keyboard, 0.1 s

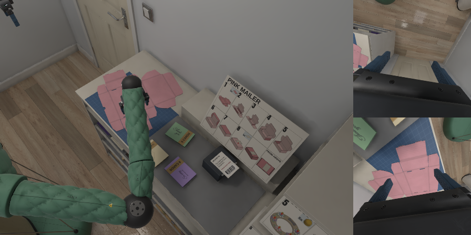R -201 1070 781, -7 98 18, -90 1 -43, 110. L -875 899 1239, 0 100 0, -68 0 74, 110. Base. Camera 1253, 0 83 56, 100 0 0

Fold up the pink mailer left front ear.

R> s1
